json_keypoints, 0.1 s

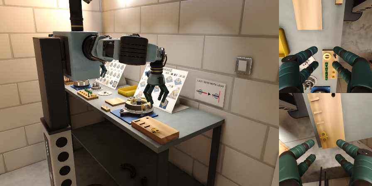R 302 -339 199, 0 0 -100, 99 -17 0, 45, tips 19 -30 131, 19 30 131, -19 30 131, -19 -30 131. L 302 331 202, 0 1 -100, -100 -2 0, 32, tips 19 24 131, 19 -24 131, -19 -24 131, -19 23 131. Base. Camera -320 -1095 527, 55 79 -29, 82 -57 0
{"right": {"points": [302.4, -338.7, 318.7, 270.4, -333.2, 198.7, 334.1, -344.3, 198.6], "thumb": [18.5, -30.4, 131.3], "index": [18.6, 30.4, 130.7], "middle": [-18.6, 30.1, 130.7], "ring": [-18.6, -30.4, 130.9]}, "left": {"points": [302.8, 330.1, 321.5, 276.5, 330.3, 201.6, 328.1, 331.6, 201.4], "thumb": [18.9, 23.8, 131.2], "index": [18.6, -24.1, 131.4], "middle": [-18.6, -23.6, 130.7], "ring": [-18.6, 23.4, 131.0]}, "base": [0.0, 0.0, 0.000]}

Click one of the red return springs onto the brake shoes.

{"right": {"points": [302.9, -336.8, 319.0, 270.6, -331.8, 199.0, 334.7, -342.9, 199.0], "index": [18.6, 31.1, 130.7], "middle": [-18.6, 31.1, 130.8], "ring": [-18.6, -31.0, 131.0]}, "left": {"points": [303.2, 331.8, 320.9, 276.8, 331.6, 201.1, 328.5, 332.9, 200.8], "thumb": [18.4, 24.4, 131.1], "index": [18.6, -24.0, 131.4], "middle": [-18.6, -24.2, 130.8], "ring": [-18.6, 23.9, 131.1]}, "base": [2.6, 20.5, 0.000]}
